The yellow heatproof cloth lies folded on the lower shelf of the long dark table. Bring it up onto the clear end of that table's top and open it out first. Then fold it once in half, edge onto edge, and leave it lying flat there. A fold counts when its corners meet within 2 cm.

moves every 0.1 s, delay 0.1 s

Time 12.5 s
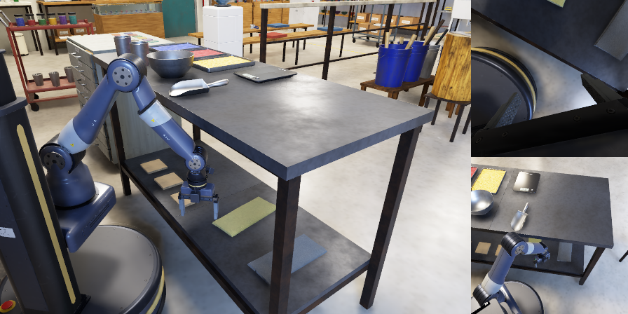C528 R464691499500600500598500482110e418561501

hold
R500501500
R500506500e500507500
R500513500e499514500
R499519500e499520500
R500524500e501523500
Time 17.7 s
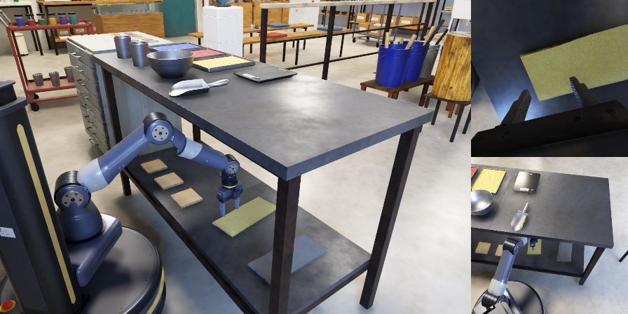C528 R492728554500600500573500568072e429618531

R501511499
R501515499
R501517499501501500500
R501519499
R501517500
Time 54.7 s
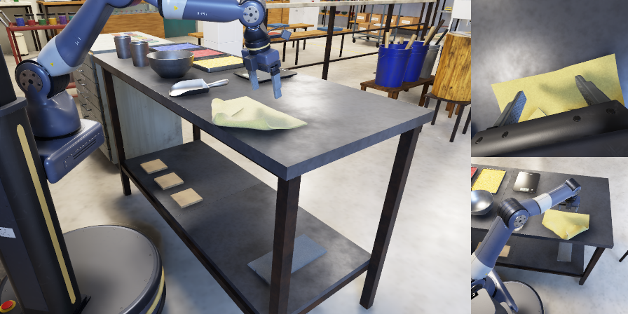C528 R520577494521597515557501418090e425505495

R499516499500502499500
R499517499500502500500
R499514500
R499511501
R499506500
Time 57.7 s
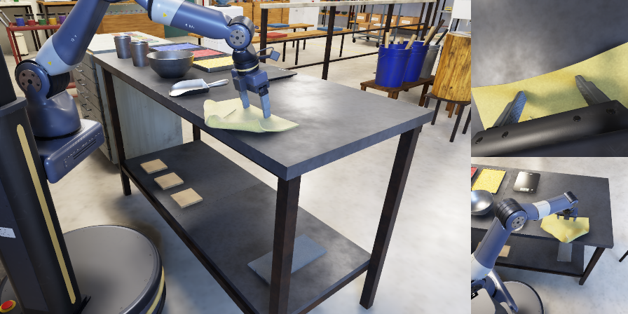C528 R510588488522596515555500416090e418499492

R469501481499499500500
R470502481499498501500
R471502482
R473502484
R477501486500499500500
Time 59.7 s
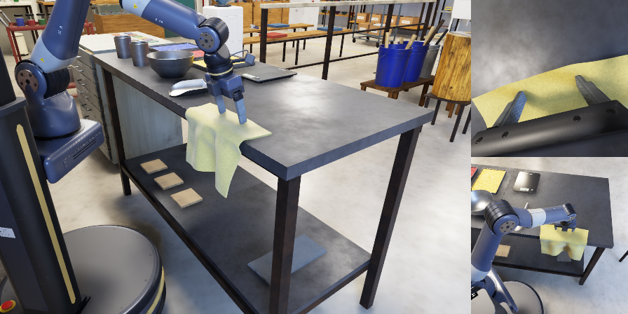C528 R498588481521597515557500418090e413495490

R531502524
R532502524
R531502524
R531502524
R531502524
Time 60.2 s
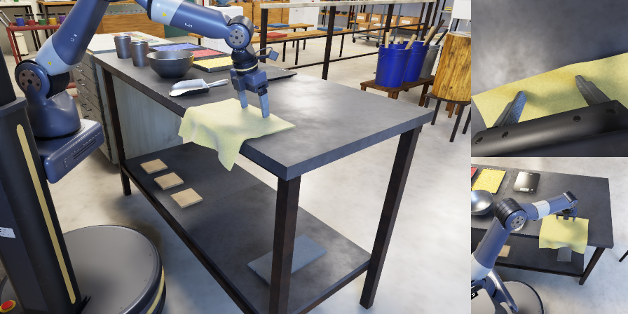C528 R515588493521597515557500418090e425505495

R531502524500499500500
R530502523
R528502521
R523502518
R516502514
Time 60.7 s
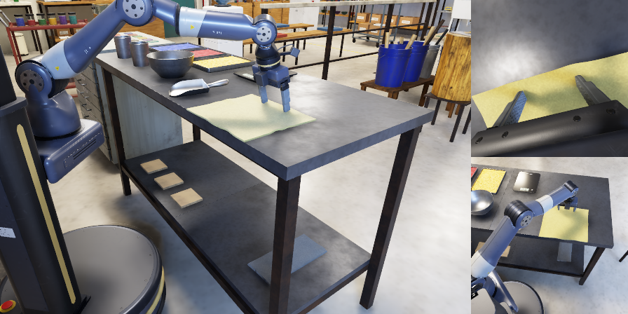C528 R531588504520597515558500419090e436521500

R510502509
R505502505
hold
R500502502
hold
R499499500
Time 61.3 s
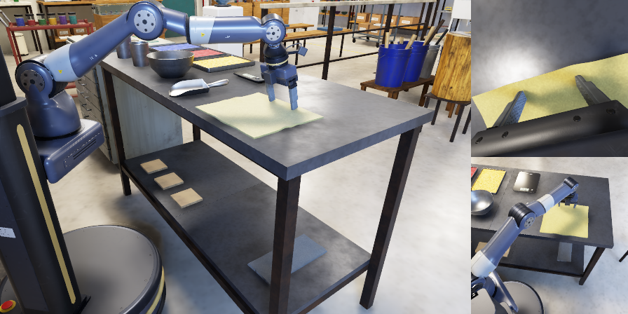C528 R535588507521597515558500419090e438525501

R499498501
R500496502
R498489501
R496480499500501499500
R494475497
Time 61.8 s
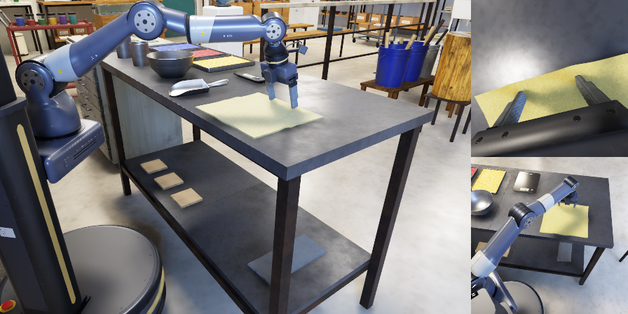C528 R534585507521597515558500419090e437523501

R494475496
R494482496
R496487498
R497494499
hold
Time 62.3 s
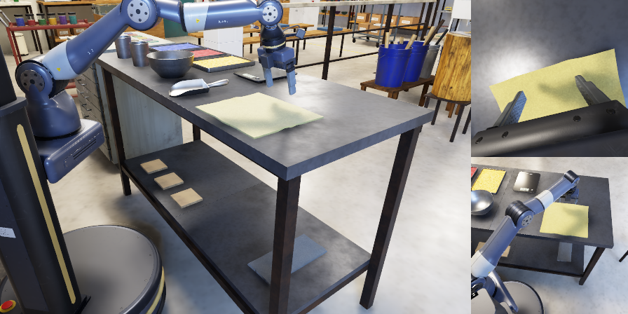C528 R532576505521597515557500418090e435519500

R499499500
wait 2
R500502501
R501506502
R503511503500499500500
R504515504
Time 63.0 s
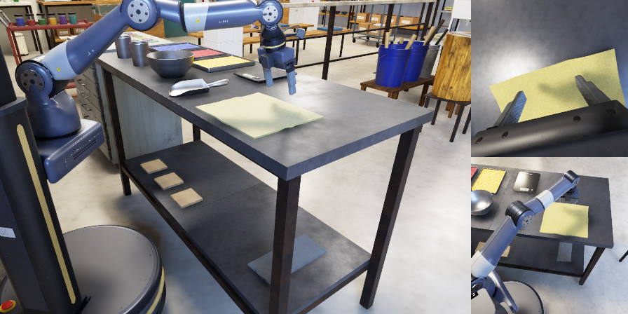C528 R533577505521597515558500418090e436521500

R503517504
R502517503
R501514502
R500510501
R499506500
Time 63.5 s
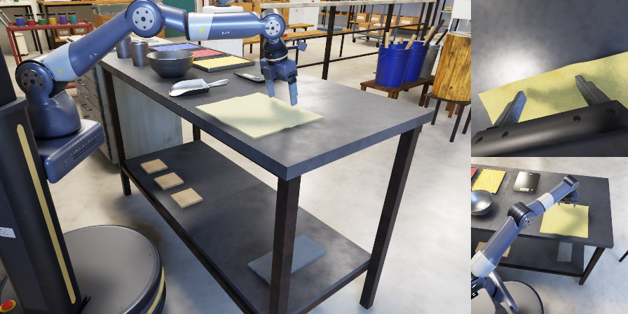C528 R534586507521597515558500419090e438524501

R499504500
R499501500
hold
hold
R499499500500500500490
R499501500500500500490
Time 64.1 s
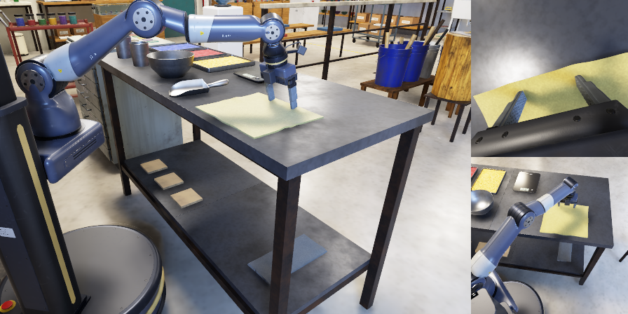C528 R534588507521597515558500419090e438524501

R499502500500500500490
R499502500500500500490
R499503500500500500490
R500503500500500500490
R499503500500500500490
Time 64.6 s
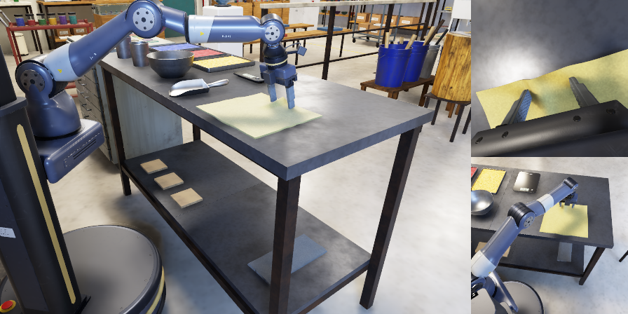C528 R534588507521597515558500419066e438524501

R499503500500500500490
R499503500500500500490
R499503500499500500490
R499503501499500500490
R499503501500500501490
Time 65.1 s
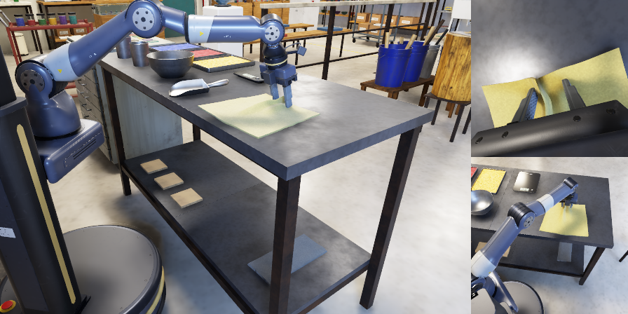C528 R534588507522597515558499419041e437524501

R499503501500500501490
R500503500500500500490
R499503500500500500490
R499503500500500500490
R499503500500500500490
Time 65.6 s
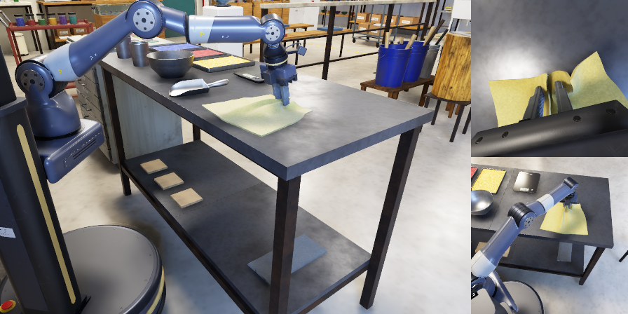C528 R534588507521597515558500419018e438524501

R499503500500500500493
R499503500500500500494
hold
hold
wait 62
R499503501500500501540
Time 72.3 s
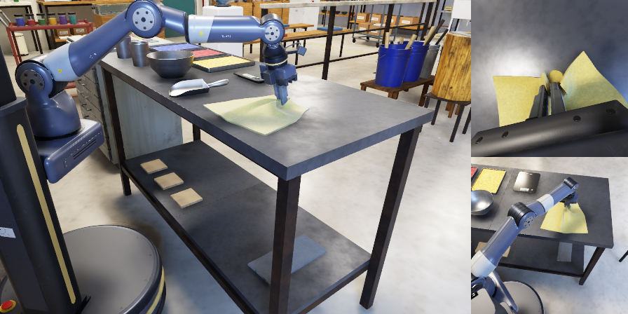C528 R534588507522596515558500419008e438524501

R499503501500500501540
R499502500500500500540
R499502500500500500540
R499502500500500500540
R499502501500500500540
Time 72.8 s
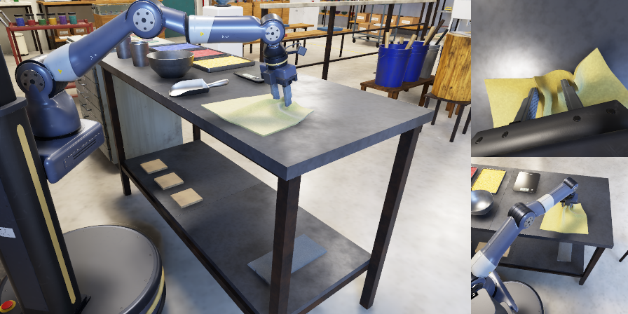C528 R534588507521597515558500419051e438524501

R498502501500500500540
R499502501500500500534
hold
R499502500
hold
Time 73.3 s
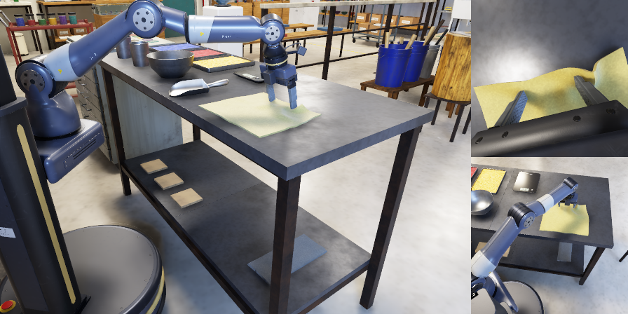C528 R534588507521596515558500419094e438524501

hold
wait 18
R499498500
R499496500
R499493500
R498490500
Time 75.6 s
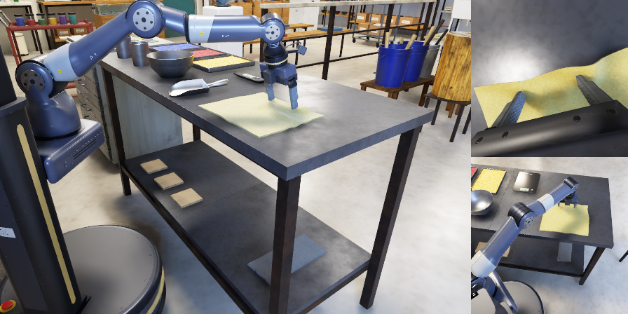C528 R534587507521597515558500419094e438524501

R498489500499500500500
R499492500
R499496500
hold
hold
hold
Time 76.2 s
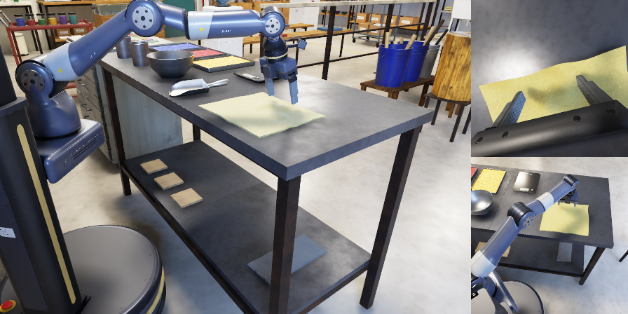C528 R534584507521597514558499419094e437523501

hold
R499499500500500500460
R499499500500500500460
R500499501501500500460
R500499501501500500466
R499500500
R499501500
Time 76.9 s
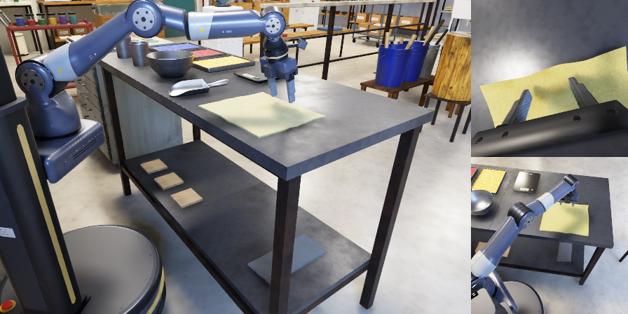C528 R534584507521597515558500419060e437524501

R499503500
R499506500
R499506500
R499506500
R499505501
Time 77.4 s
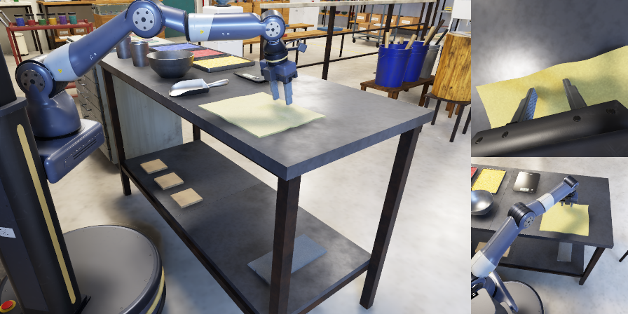C528 R534587507521597515558500419048e438524500

R499503501
hold
hold
hold
R499500500500500500490
R499501500500500500490
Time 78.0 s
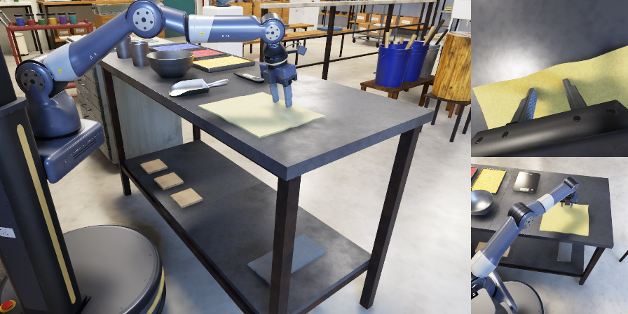C528 R534588507521597515558500419048e438524501

R499502500500500500490
R499503500500500500490
R499504500500500500490
R499503500500500501490
R499503501500500501490
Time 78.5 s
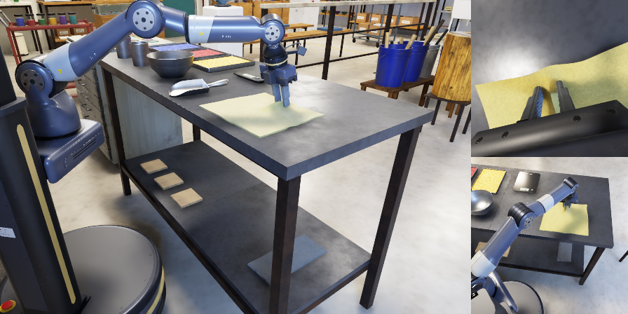C528 R534588507521597515558500419022e438524500

R499504501500501500490
R498503501500500500492
hold
R499503500500500501495
hold
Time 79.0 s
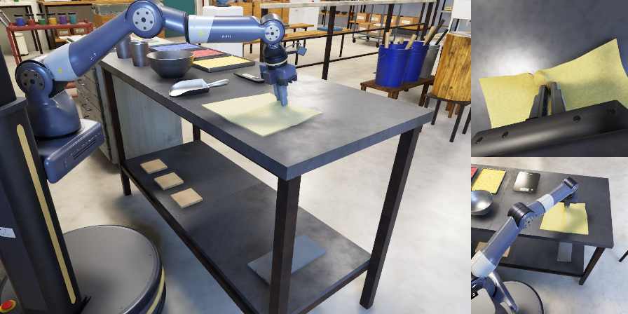C528 R534588507521597515558500419005e438524501

R499504501
hold
R499503501
hold
hold
R499504501
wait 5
R499503501
hold
hold
R499504501
hold
hold
hold
R499499500
R498497500
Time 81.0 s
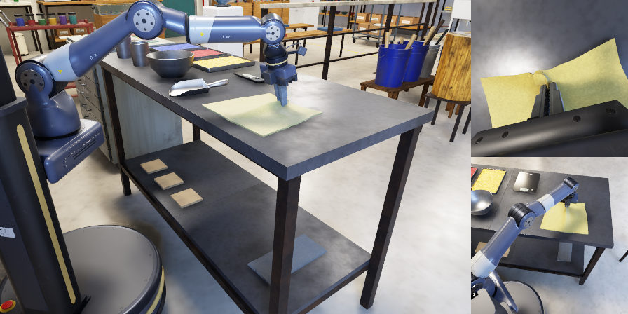C528 R534588506520597515558500419005e438525501

R497490500501500499500
R496481499501500498500
R494472496503500495500
R491467494506500492500
R487460491509500487500
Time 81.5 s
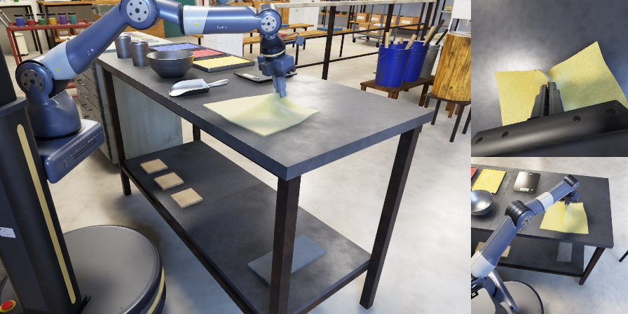C528 R532577505528594520558500418005e432514498

R485458489511500484500
R483454487511502484500
R481452487511503485500
R480451487509504486500
R479450486508507487500
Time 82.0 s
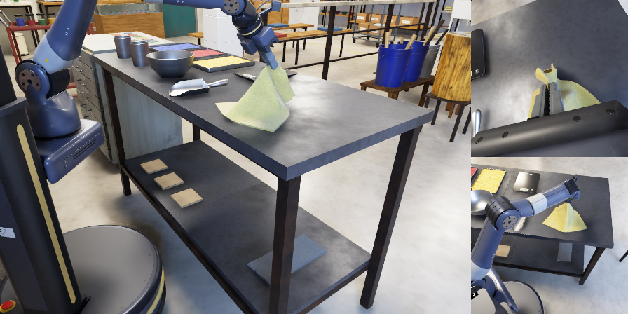C528 R523553498554577534554500416005e409491493

R480453488506510490500
R482458489504513492500
R485465491503517494500
R486470492502521496500
R486472493501523497500
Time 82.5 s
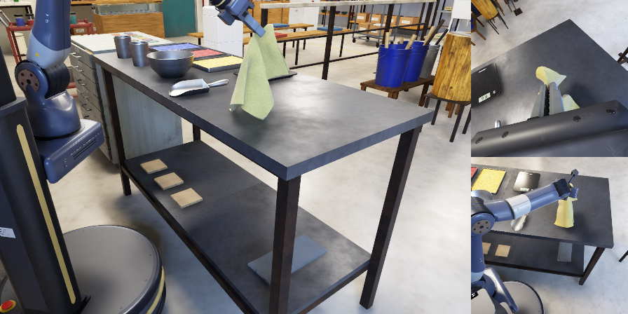C528 R513531492573565522528500404004e389480496

R486473492500524497500
R485476492500524498500
R484479491500525498500
R481485489499525497500
R478490487499525497500
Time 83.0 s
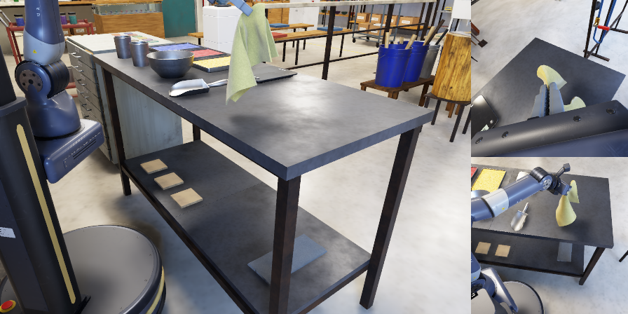C528 R505519487578561487484499401004e375475501

R475495485499525497500
R474498484499524497500
R473500484499525497500
R472501483498525497500
R472501483497523497500
